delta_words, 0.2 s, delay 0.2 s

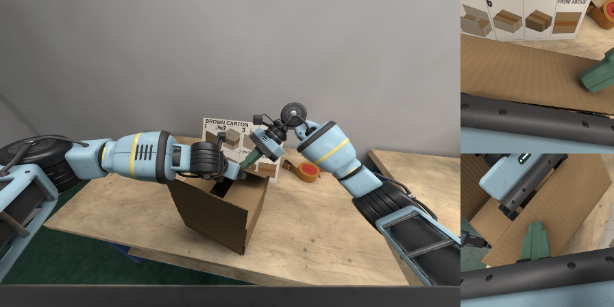R 50 367 359, -66 70 -27, -38 0 93, 0. L 1 415 377, 29 79 54, 88 0 -47, 96. Base. Head 0 41. Camera 1436, 0 66 75, 100 0 0

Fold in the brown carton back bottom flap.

R down 7 near 3 tipright 1 open 1 L left 3 up 4 near 4 tipaway 0 close 40 B500500500
